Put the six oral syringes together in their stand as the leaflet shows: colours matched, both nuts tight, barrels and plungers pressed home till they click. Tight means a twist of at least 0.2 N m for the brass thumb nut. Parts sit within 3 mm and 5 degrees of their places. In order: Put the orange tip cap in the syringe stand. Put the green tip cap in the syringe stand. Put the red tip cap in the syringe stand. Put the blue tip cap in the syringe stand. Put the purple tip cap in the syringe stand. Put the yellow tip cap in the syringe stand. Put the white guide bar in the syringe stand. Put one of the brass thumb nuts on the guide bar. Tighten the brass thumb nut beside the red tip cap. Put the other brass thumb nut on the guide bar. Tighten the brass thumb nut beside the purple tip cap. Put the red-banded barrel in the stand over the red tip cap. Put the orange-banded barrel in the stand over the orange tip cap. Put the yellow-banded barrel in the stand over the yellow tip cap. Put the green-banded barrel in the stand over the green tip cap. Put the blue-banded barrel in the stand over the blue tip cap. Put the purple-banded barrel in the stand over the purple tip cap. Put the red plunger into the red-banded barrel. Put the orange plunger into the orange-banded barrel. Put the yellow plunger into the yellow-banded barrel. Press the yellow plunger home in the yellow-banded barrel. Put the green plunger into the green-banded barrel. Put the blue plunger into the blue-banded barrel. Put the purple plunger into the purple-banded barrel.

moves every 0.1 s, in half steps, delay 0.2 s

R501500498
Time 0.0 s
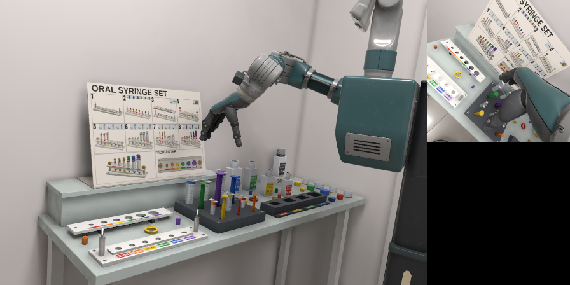C508 R509531500500600500417500556096t515488623i521606624m504606625r487607622l472604602e556473564

hold
Ri501500500r500489501l500498501
Ri502500500m501500500r500458494l502476507
Rm502500500r502437467l506446496
Rr503451448l507440468
Ri501500500r502479458l505464455
Rl501490466
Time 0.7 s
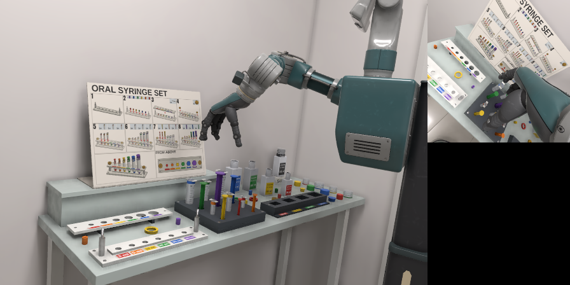C508 R509531500500600500417500556096t515488623i523606624m506606625r489542589l477548596e556473564

Rl500501485
Rr500500498
Rr500500498l500501497 B500502500
Rr500500498 B500508500
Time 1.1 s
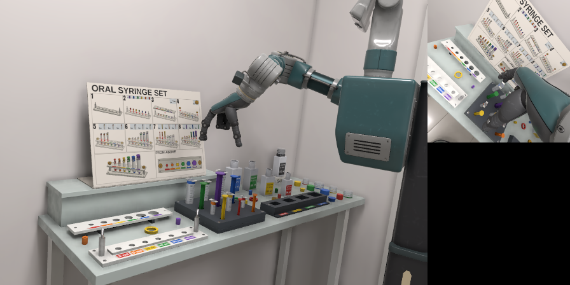C508 R509531500500600500417500556096t515488623i524605624m506606625r490539570l478539561e556473564

Rr500500498 B500517501
Rl501500500 B500526502
Rr500501499 B500535502
Rr500501499 B500542502
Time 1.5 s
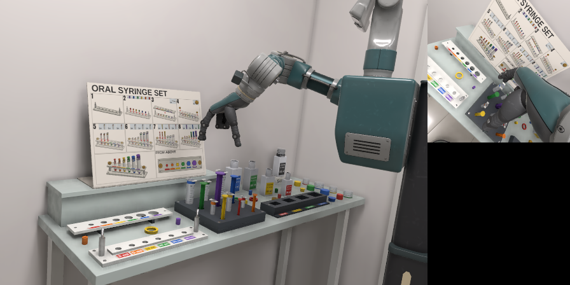C508 R507531497500600500417500556096t515488623i524605624m506606625r490539567l478539560e553473559

B500548503
B500552504
B500557503
B500560503
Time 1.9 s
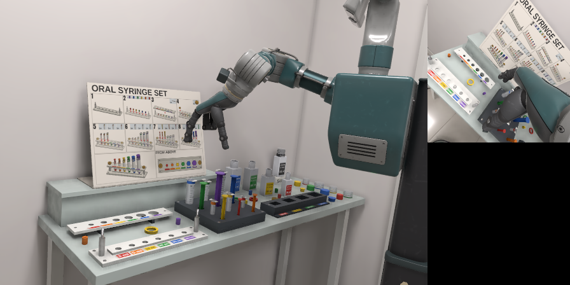C508 R496531480500600500416500555096t515488623i524605624m506606625r490540567l479539560e541473542

B500563503
B499564504
B499564504
B500562504
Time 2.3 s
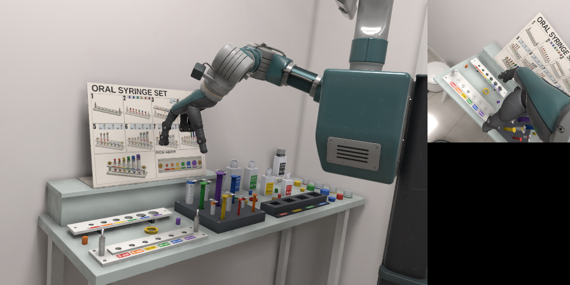C508 R481531454500600500416500554096t515488623i524605624m506606625r490540567l479539560e526473519

B500559503
B500555503
B500550503
B500545503
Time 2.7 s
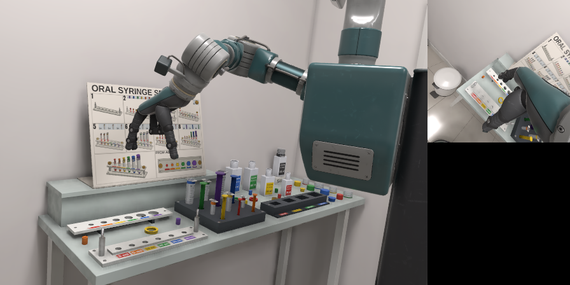C508 R467531431500600500415500553096t515488623i524605624m506606625r490540567l479539560e512473497

B500538502
B500531501
B500522501
B500514501
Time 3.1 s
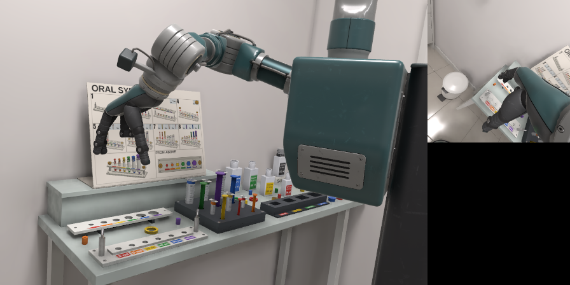C508 R458531415500600500415500553096t515488623i524605624m506606625r490540567l479539560e503473482

hold
hold
hold
R495512513500494500500t500505501i500491501m500494500 B500501500
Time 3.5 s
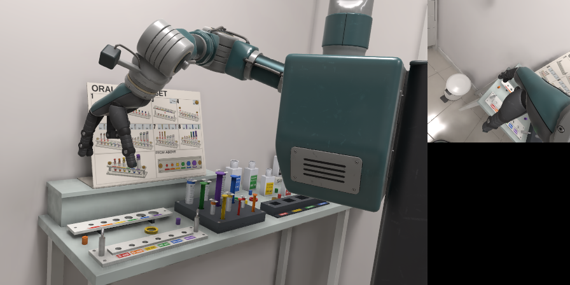C508 R456531412500600500415500552096t515488623i524605624m506606625r490540567l479539560e501473479

R486526529500486500500t500511501i500486501m500489500
R476548548500476500500t500511501i500487500m500488500
R471564562500470500500t500513500i500489500m500488500
R469574570500468500500t500512500i500488500m500488500
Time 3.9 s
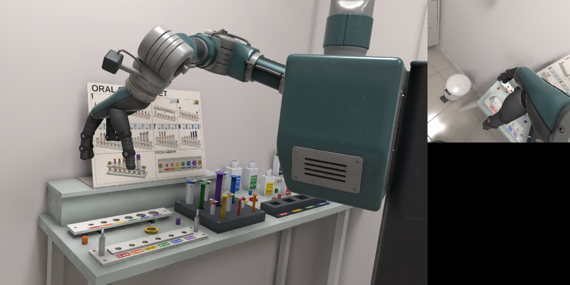C508 R453537418500600500410500544081t515498624i524592625m506596625r490540567l479539560e503476486

R468576571501466503500t500512500i500488500m500488500
R468576571501466503500t500512500i500488500m500488500
R468576571499466502500t500511500i500488500m500488500
R466576570499466502500t500510500i500489500m500488500
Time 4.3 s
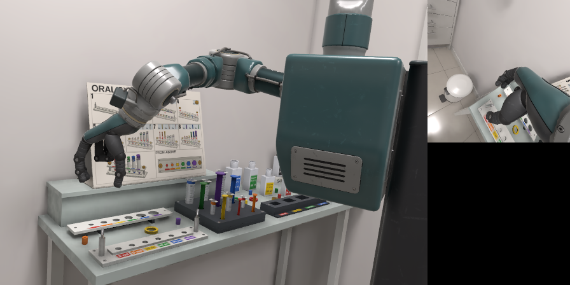C508 R446553433500600500402500521051t515513624i524577625m506580625r490540567l479539560e511486500

R465578572501466503500t500509500i500495500m500489500
R466578570501466503500t500509500i500497500m500495500
R464576569499466502500t500503500m500497500
R464574569500468500500
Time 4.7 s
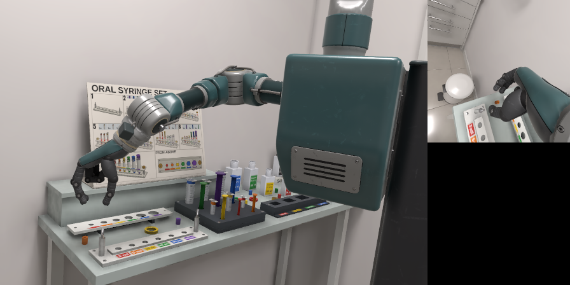C508 R439569449500600500400500496028t515525624i524567625m506567625r490540567l479539560e518496508

R467570564502470501500t500504499i500497499m500496499r500500499l500500499
R476556548501476503500t500502500i500499500m501500500l500499500
R484538530499484502500t500504499i500498499m500499499l500500499
R492518514t500500501i500501500m500501500l500500501
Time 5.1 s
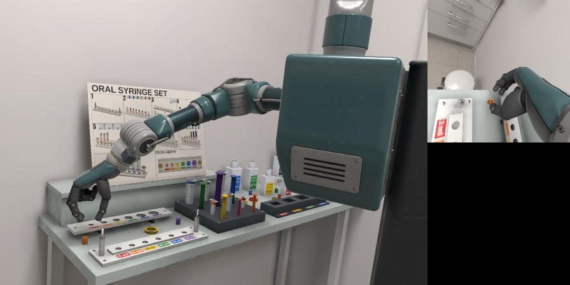C508 R432584462501600500403501474022t515528624i524565625m506564625r490540566l479539559e520502509

Rt500499500
R501500498
hold
R500500496
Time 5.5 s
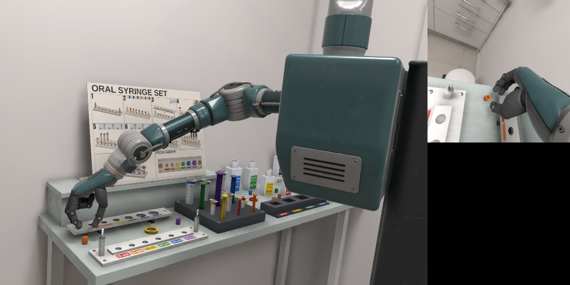C508 R431587464500600500404500471023t515528624i524565625m506565625r490540566l479539560e519503509

R499510493
R500522491502500501500
R501528489
R500528491t500502500i500499500m500498500
R501526494t500504500i500496500m500496500
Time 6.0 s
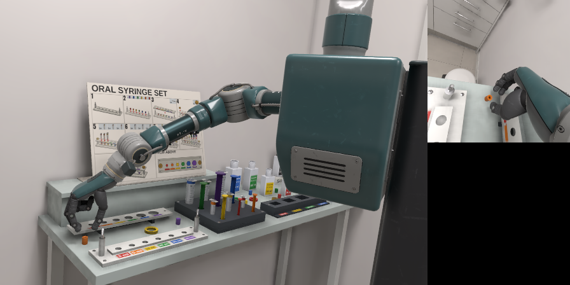C508 R431590463500600500404500471023t515527624i524565625m506565625r490540566l479539560e518505508

R500520496t500504500m500496500
R502512496t500504500i500496500m500496500
Rt500503500i500496500m500496500
Rt500503500i500496500m500496500
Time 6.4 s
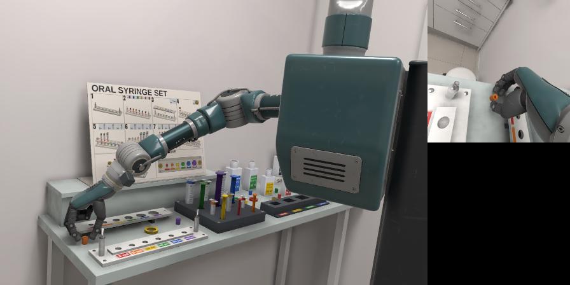C508 R431595462500600500404500471016t515531624i524562625m506561625r490540566l479539560e518508507

Rt500503500i500496500m500496500
Rt500504500i500496500m500496500
R500496496t500499500i500501500m500496500
R502484496m500495500
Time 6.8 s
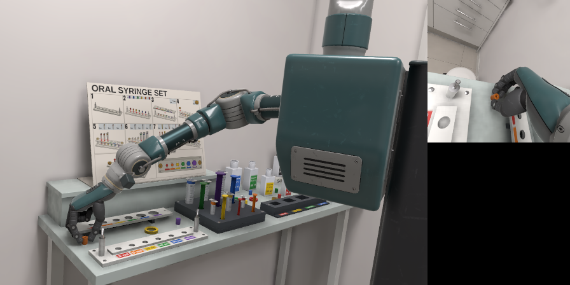C508 R431595462500600500404500471009t515534624i524558625m506556625r490540566l479539560e518508507

R507472495t500503500i499498500m500500499
R535472494t500508498i499495499m500499499r500500499l500500499
R565482490t501508498m500500499r500500497l501500497
R585486490i499495498
